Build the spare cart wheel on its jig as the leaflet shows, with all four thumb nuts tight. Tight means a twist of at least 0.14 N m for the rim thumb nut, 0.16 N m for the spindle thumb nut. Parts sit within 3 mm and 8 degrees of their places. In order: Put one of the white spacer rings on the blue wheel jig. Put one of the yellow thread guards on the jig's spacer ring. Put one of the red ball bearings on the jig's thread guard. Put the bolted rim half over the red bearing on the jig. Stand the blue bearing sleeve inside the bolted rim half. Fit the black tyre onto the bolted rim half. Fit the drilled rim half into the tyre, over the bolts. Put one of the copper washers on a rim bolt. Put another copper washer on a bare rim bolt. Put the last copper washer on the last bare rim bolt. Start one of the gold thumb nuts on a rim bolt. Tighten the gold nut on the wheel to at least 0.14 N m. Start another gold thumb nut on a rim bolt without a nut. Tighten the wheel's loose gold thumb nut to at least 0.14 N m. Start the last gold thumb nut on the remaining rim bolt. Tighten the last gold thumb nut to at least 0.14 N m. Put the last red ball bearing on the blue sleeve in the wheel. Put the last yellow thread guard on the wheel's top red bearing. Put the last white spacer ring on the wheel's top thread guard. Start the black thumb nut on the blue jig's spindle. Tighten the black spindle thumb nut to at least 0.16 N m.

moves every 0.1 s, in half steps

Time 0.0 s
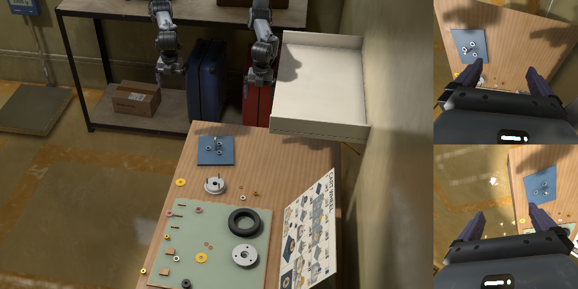C544 R453794644500600500598500481094e438755731 L542800629500600500598500481094e547757717

hold
L487492495498500499500
L467480485495500497500
L453460468490500497500
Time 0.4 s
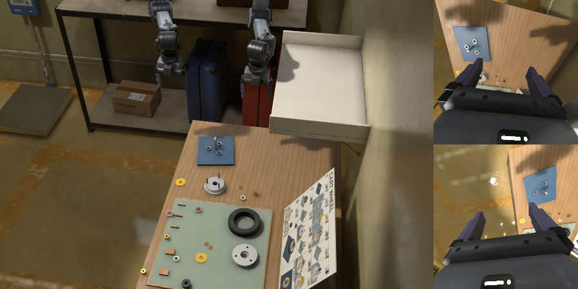C544 R453794644500600500598500481094e438755731 L538797627501600497598498481094e547757716

L451440451485500494500
L460426443481498492500
L477424442481498492500
L486424445483500493500
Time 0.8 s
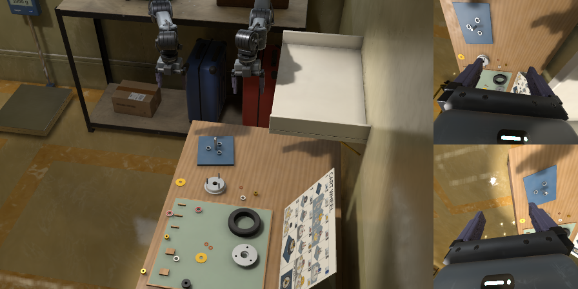C544 R453794644500600500598500481094e438755731 L530781615507598484598490483094e548754707

L488422446483500493500
L488422450480498494500
L488424455480498494500
L490426459483498493500
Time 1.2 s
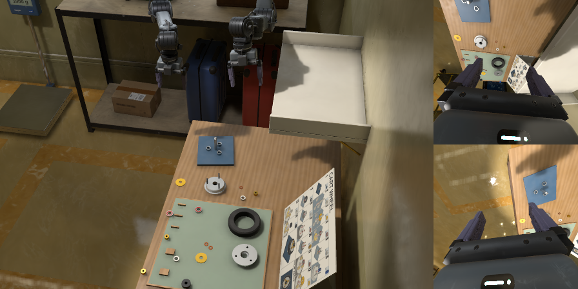C544 R453794644500600500598500481094e438755731 L527764604512595470598483486094e550749698

L489424460482498495500
L488424464480498494500
L490426468481498492500
L492426468482498495500
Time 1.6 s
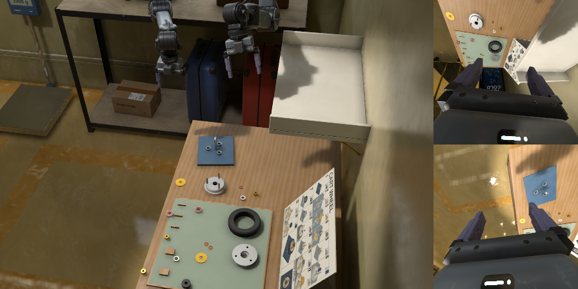C544 R453794644500600500598500481094e438755731 L525747596517589457597477490094e552743689

L494428472482498495500
L497430476482496495500
L501430478482496495500
L502432479482498495500
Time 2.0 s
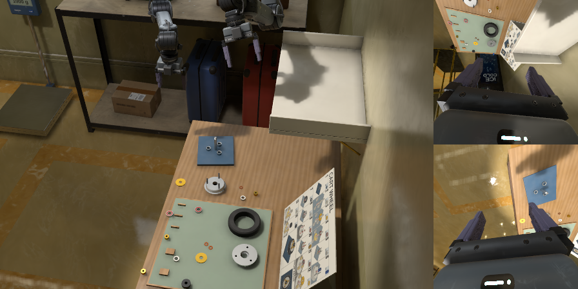C544 R453794643500600500598500481094e438755731 L524731591521582446596473496094e555737682

L503432481482498495500
L504434484484496496500
L503436486484496496500e506472476
L506448489487496495500
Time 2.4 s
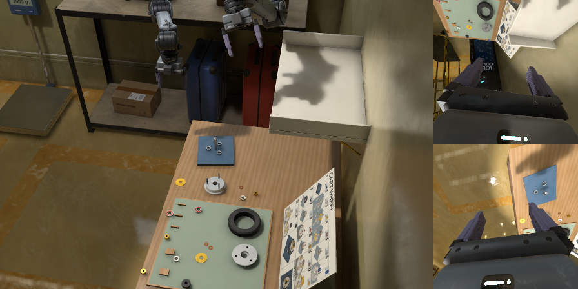C544 R453794643500600500598500481094e438755731 L525717588525574437595470502094e557731676

L508464493490498497500
L507480495494500499500
hold
hold
L500500500
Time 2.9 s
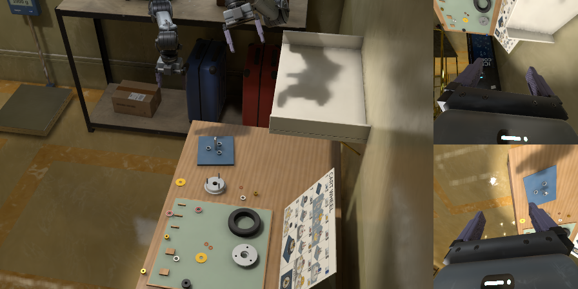C544 R453794644500600500598500481094e438755731 L526713587526571434595469504094e559729675

R499498497499498502500
R495490484493494505500
R489476465484484509500
R487460443473474517500
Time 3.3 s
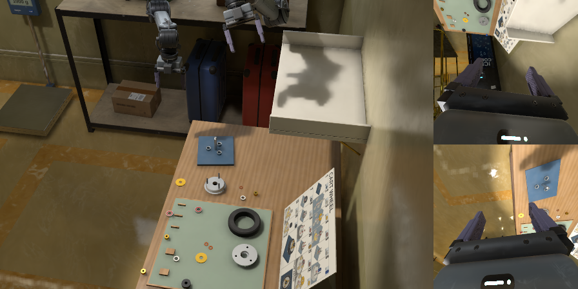C544 R451790638495599491599504489094e436754730 L526713587526571434595469504094e559729675

R488444425464462524500
R492426414459450530500
R503414409454440535500
R518408415451430540500
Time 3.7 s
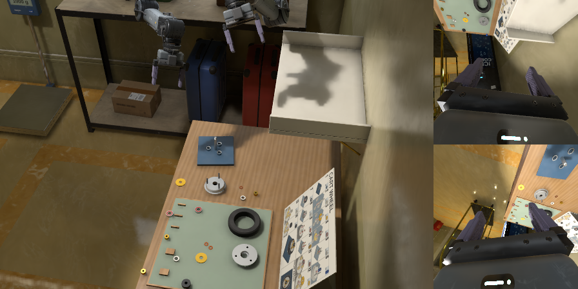C544 R451773619482587455592531524094e424750723 L526713587526571434595469504094e559729675

R532412431454422543500e411458464
R545428454459414546500e403448464
R548454483469408549500e401440472
R542488515482406551500e400430478
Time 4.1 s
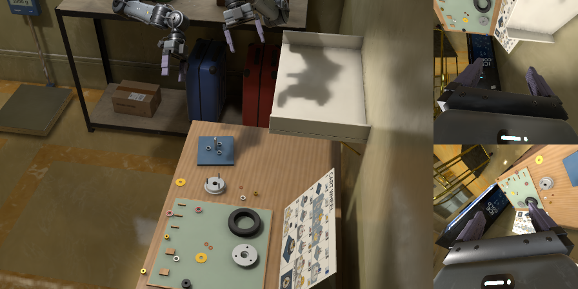C544 R459760611491567427552566554094e403738716 L526713587526571434595469504094e559729675

R523524546495408552500e401422486
R494558574508412552500e404418496
R460582601523420551500e408416507
R423594622534430547500e414416517
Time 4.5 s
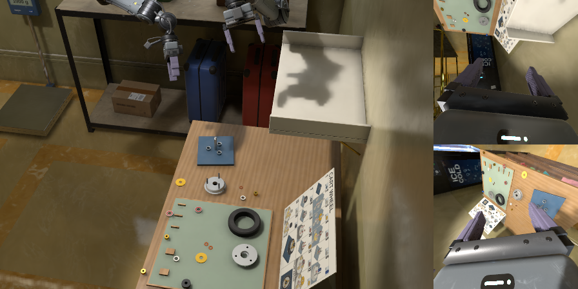C544 R456774629513575435473566570094e382720715 L526713587526571434595469504094e559729675

R392592638544440541500e422420527
R376582647549452535500e433426532
R372566650549464531500e443432535
R376548647549472526500e454442535
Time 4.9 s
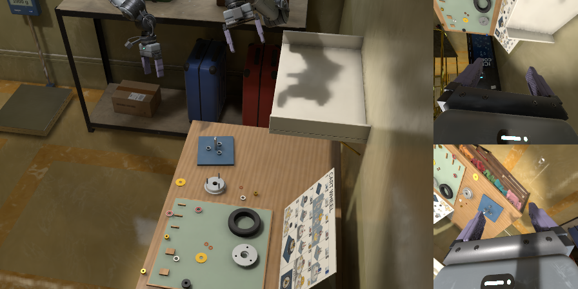C544 R430790662508595469436529571094e366704722 L526713587526571434595469504094e559729675

R389530636546480520500e461450536
R408516616540488515500e471460530
R432508593533492511500e478472524
R456502565524496506500e487482516
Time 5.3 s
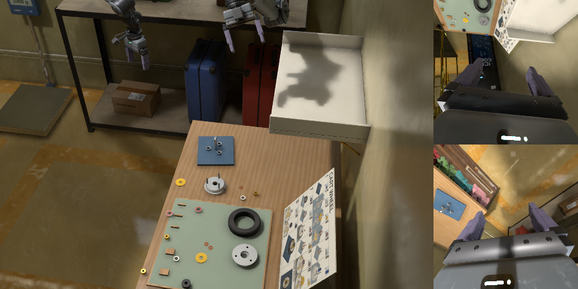C544 R412793686501600496428503569094e359695730 L526713587526571434595469504094e559729675

R477500535e494486508
R491500513504500502500e499496502
R499500502502500501500
hold
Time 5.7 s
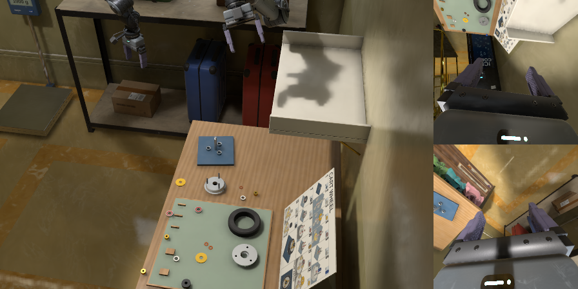C544 R411793689500600500428500569094e359694731 L526713587526571434595469504094e559729675

hold
hold
B502497504
B504493510
B507489517
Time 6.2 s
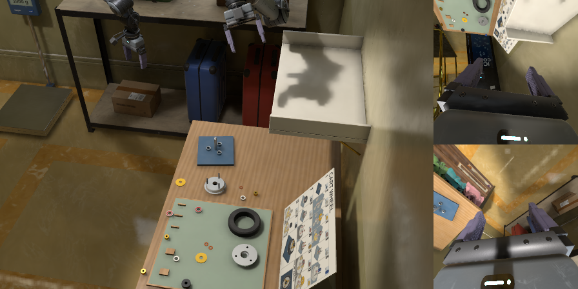C544 R410793687500600500427500568094e358694728 L527713587527571435595469505094e558729675

B510485524
B513481530
B516477536
B519473543
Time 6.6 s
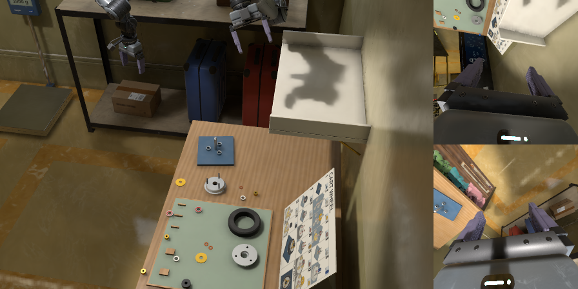C544 R408793676500600500421500562094e352694712 L534713586532571437594469513094e557729677

B522470548
B524466553
B526463558
B529461564
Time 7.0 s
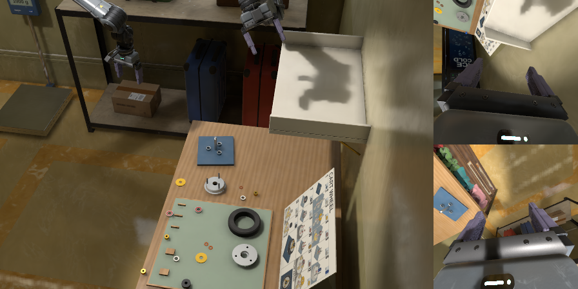C544 R407793657500600500413500550094e346694681 L544713586541571443591469526094e554729680

B531459568
B533456571
B534454574
B535453577
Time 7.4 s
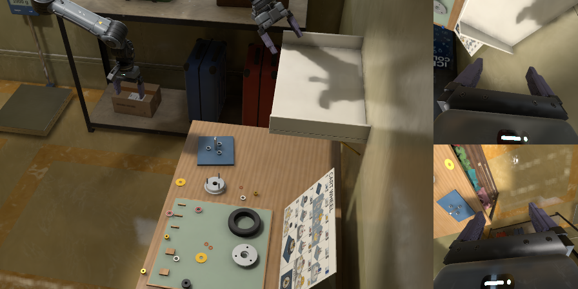C544 R412793626500600500404500528094e346694639 L562713590553571454582469547094e550729683

B537451579
B538450581
B538449582
B538449583
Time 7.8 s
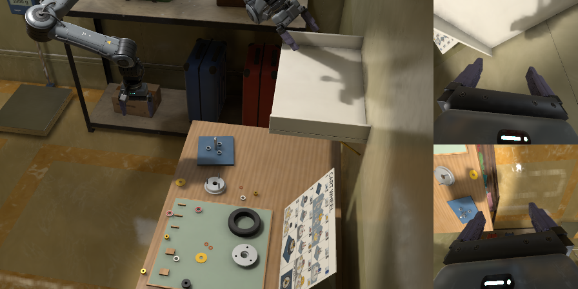C544 R424793596500600500400500503094e358694592 L579713598563571469568469566094e544729685

B539449583
B539450583
B538450581
B537451579
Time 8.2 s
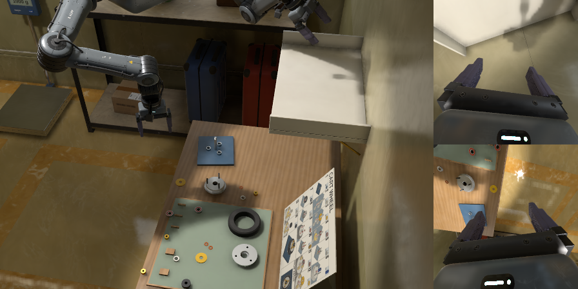C544 R445793569500600500403500478094e381694549 L593713610569571486549469581094e537729685

B536452578
B534454576
B533456572
B531458568
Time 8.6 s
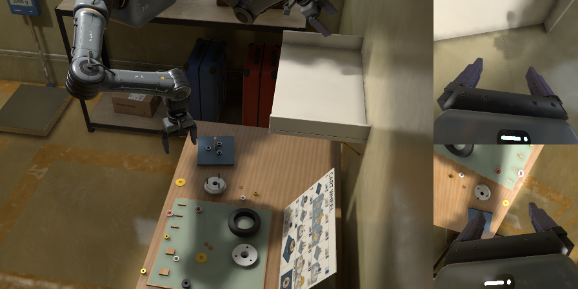C544 R468793550500600500410500455094e411694515 L603713624570571502529469591094e532729684

B529460564
B527463560
B525466554
B522469549
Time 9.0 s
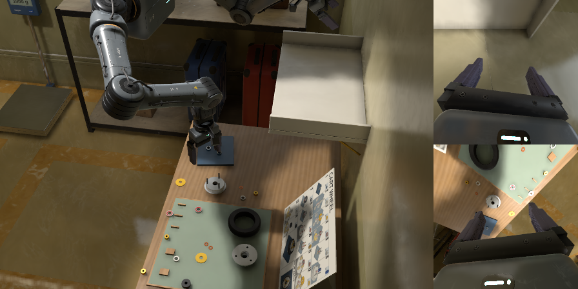C544 R491793539500600500420500440094e441694494 L609713637569571515511469594094e527729683

B519472544
B516476538
B514480532
B511484525
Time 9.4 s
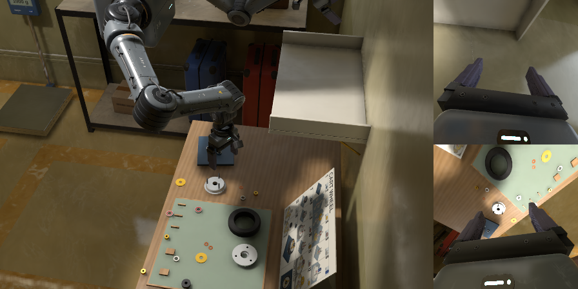C544 R506793534500600500428500430094e461694483 L611713646566571523500469595094e525729681

B508488519
B505492512
B502497505
hold
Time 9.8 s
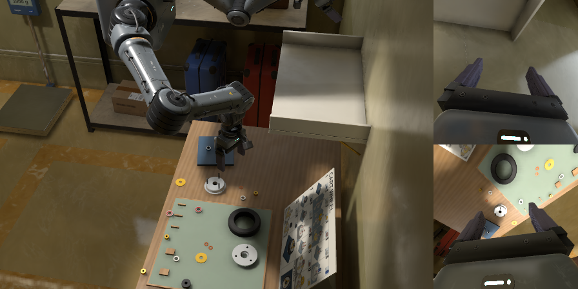C544 R511793532500600500431500428094e469694480 L612713648565571526496469595094e524729681

hold
hold
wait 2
R500502500 L500502500
R500510500e500510500 L500510500e500510500
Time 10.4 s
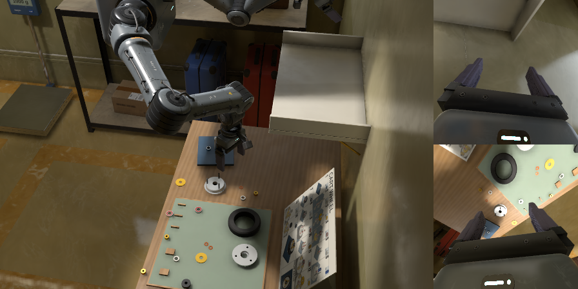C544 R511793533500600500431500428094e468694481 L612713649565571526496469595094e524729681

R500520500e500522500 L500522500e500522500
R500532500e500534500 L500532500e501534498
R500542500e500540500 L500542500e500540500
R500552500e502546501 L500550500e495544504
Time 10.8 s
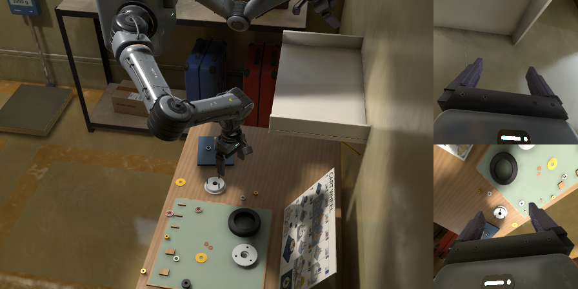C544 R511800533500600500431500428094e468701481 L612720649565571526496469595094e524736681

R500550500e502544501 L500550500e497544505
R500546500e500544500 L500546500e499544502
R500542500e498542499 L500542500e500542500
R500538500e498540499 L500538500e501540498
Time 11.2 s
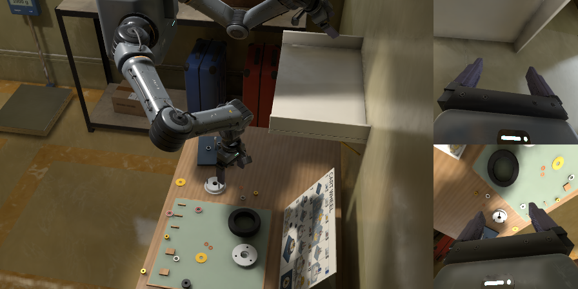C544 R511810532500600500431500428094e469711481 L612730649565571526496469595094e524746682

R500536500e500540500 L500538500e501540498
R500538500e500540500 L500540500e501540498
R500540500e500540500 L500540500e500540500
R500540500e500540500 L500540500e500540500
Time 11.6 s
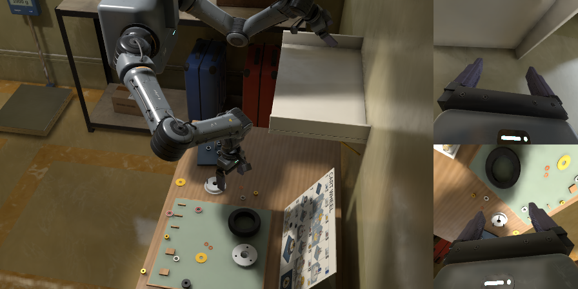C544 R511820532500600500431500428094e468720481 L612740649565571526496469595094e524755681

R500542500e500540500 L500540500e500540500
R500542500e500540500 L500540500e500540500
R500538500e500540500 L500540500e500540500
R500538500e500540500 L500538500e500540500
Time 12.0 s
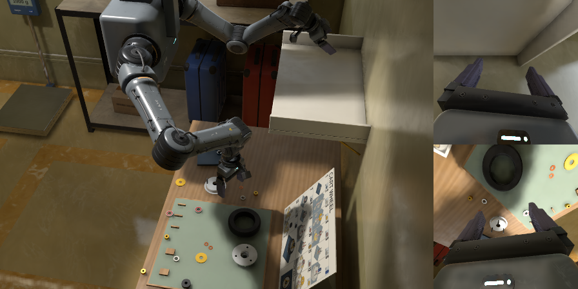C544 R511829532500600500431500428094e469728481 L612749649565571526496469595094e524764681

R500536500e500538500 L500536500e501540498
R500530500e499536497 L500528500e503536495
R500518500e498524499 L500518500e503524495
Le501510498
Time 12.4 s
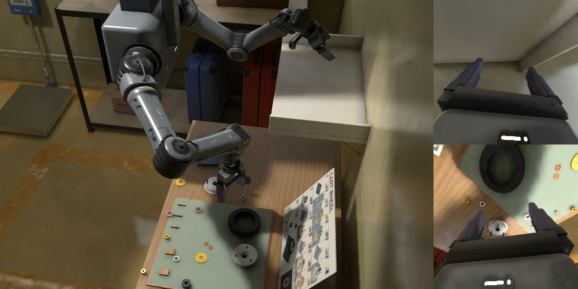C544 R510835533500600500431500428094e468736481 L612755649565571526496469595094e524771681

hold
hold
R500486500500500500460
R499472502500502500460
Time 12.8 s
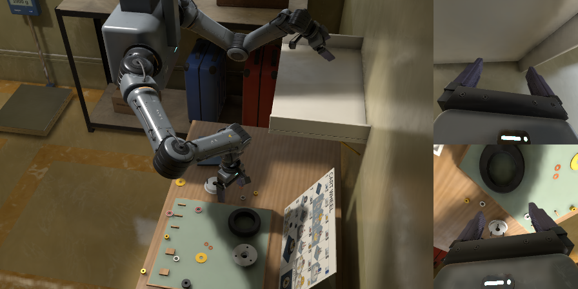C544 R510834533500600500431500428094e468735480 L612755649565571526496469595094e524771681

R502478508500510500460
R505496516500516500500
R511528538500520500460
R516556554500524500471
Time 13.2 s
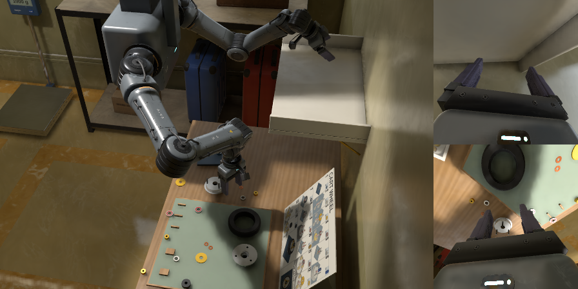C544 R512833537500600500423500436051e472737482 L612755648565571526496469595094e524771681

R517570566500528500500
R518572564500528500500
R516570559500526500500
R514560550500522500500e535540546
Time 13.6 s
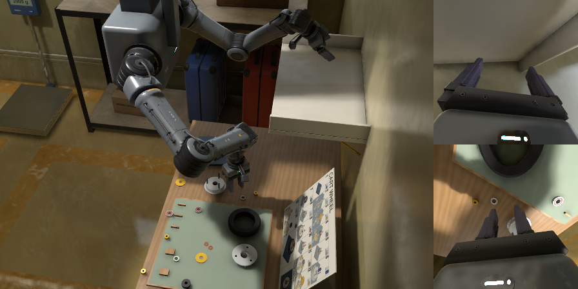C544 R516849550500600500412500453037e482748493 L612755649565571526496469595094e524771681

R510542537500516500500e525526534
R507526522501510498500
R502512508
hold
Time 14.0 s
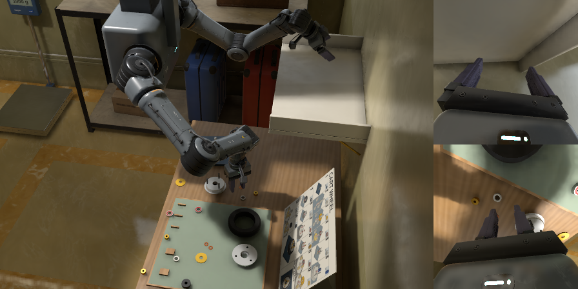C544 R518856556500600500408500461037e486753498 L612755649565571526496469595094e524771681

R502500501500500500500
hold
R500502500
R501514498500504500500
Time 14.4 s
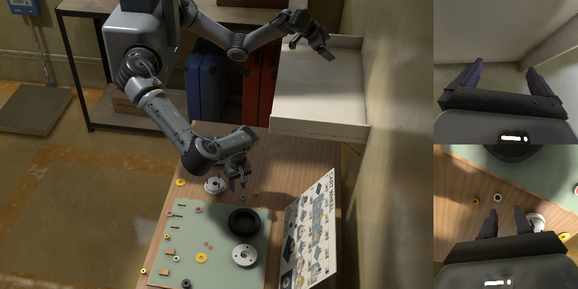C544 R518856556500600500408500461037e486753498 L612755649565571526496469595094e524771681

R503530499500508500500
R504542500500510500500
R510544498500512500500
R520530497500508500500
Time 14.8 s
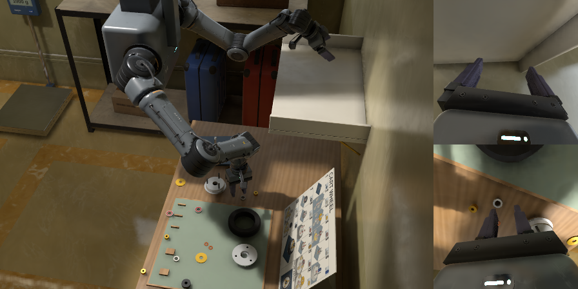C544 R519864556500600500405500468037e486757501 L612755649565571526496469595094e524771681

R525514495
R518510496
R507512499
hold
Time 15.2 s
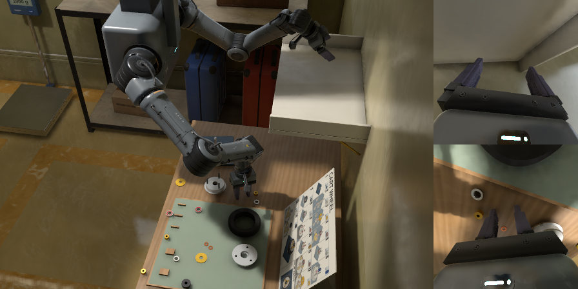C544 R523867555500600500405500469037e487758503 L612755649565571526496469595094e524771681

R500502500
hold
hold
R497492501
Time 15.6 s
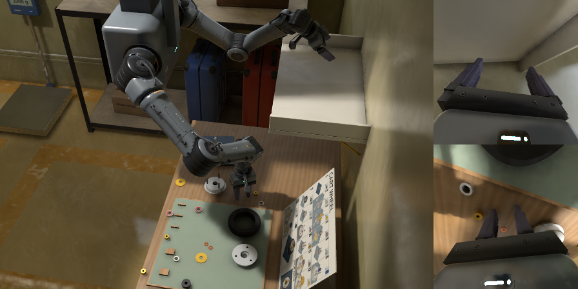C544 R523867555500600500405500469037e487758503 L612755649565571526496469595094e524771681

R492486502
R483486502
R473486504
R478470502
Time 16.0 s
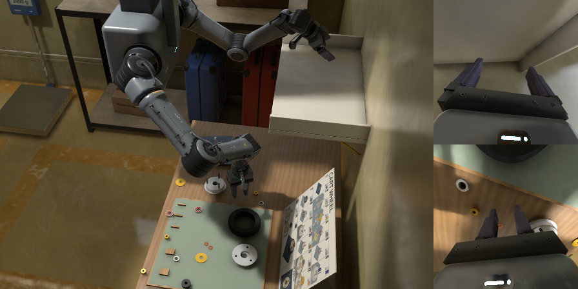C544 R519864556500600500405500469037e486757501 L612755649565571526496469595094e524771681

R490454502
R500458500
R500472500
hold
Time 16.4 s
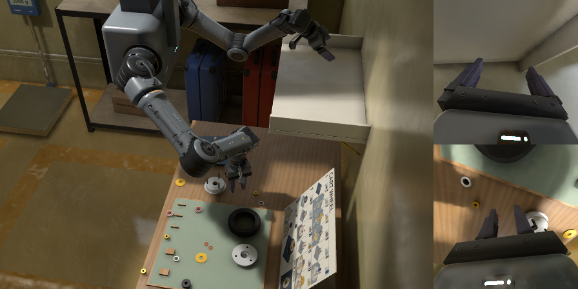C544 R518856556500600500405500469037e485754498 L612755649565571526496469595094e524771681

hold
R500500500
hold
R501500498
R511506492e505494503
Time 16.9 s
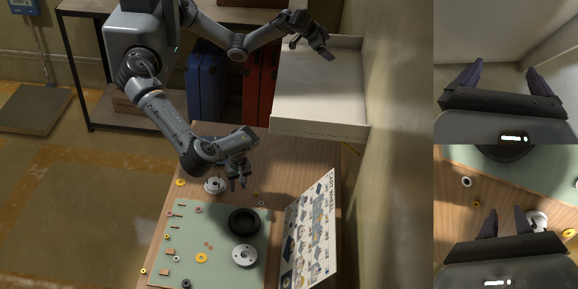C544 R518856556500600500405500469037e485754498 L612755649565571526496469595094e524771681

R523512483
R542520468
R555528457
R562532452
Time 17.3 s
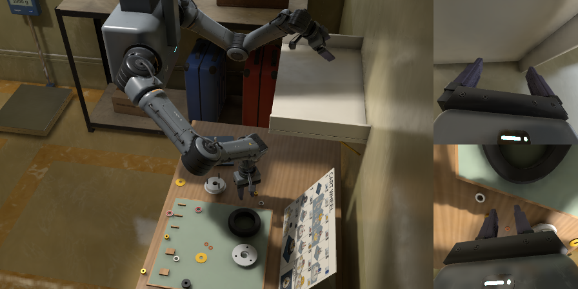C544 R528861548500600500405500469037e487753499 L612755649565571526496469595094e524771681

R561530458
R551522477
R539514498
R528508520
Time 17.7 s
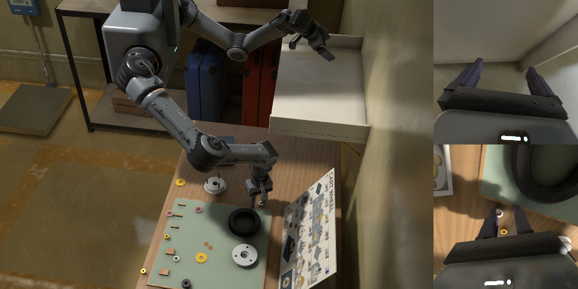C544 R538865544500600500405500469037e490755504 L612755649565571526496469595094e524771681

R519504528
R509508521
R503512506
R500510500
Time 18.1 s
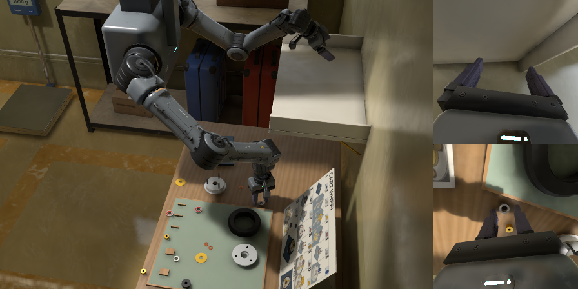C544 R540867548500600500405500469037e493757508 L612755649565571526496469595094e524771681

hold
hold
hold
R500500500498500499473
hold
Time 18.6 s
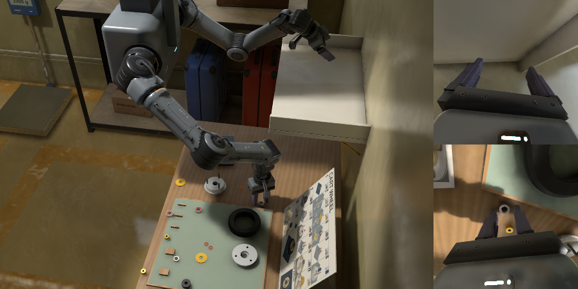C544 R540867548500600499405500469037e493757509 L612755649565571526496469595094e524771681

hold
hold
hold
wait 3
R501498498
